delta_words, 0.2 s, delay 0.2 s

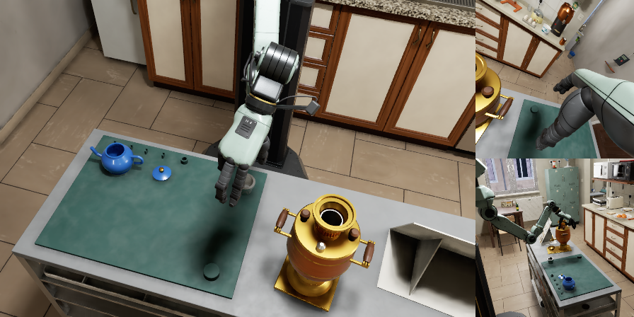R 49 772 580, 0 100 -1, -56 0 -83, 115, tips 20 -13 147, 31 120 151, 8 126 150, -13 48 79. Base. Camera 1093, 3 77 64, 100 -4 0

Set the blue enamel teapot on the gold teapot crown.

R left 68 down 27 away 44 ccw 3t500500500i500505498m500500500r500500500 B500500500
